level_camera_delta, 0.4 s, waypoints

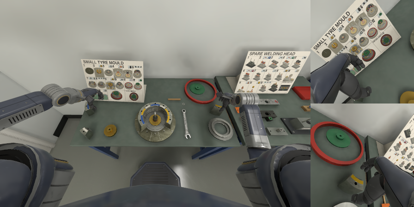R 439 606 401, 0 100 0, 37 0 93, 74, tips 15 3 124, 23 91 126, 6 91 125, -10 40 66, -21 39 59. L -338 531 366, 0 100 0, -17 0 -98, 54, tips 15 -12 124, 24 -81 125, 6 -82 125, -10 -40 66, -21 -39 60. Base. Head 0 56. Camera 703, 0 83 56, 100 0 0

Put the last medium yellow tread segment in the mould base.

R500516500500500500476t500513500i500489500m500488500r500500499l500500500 L500500500500500500500t500500500r500500500l499500500 B500500500
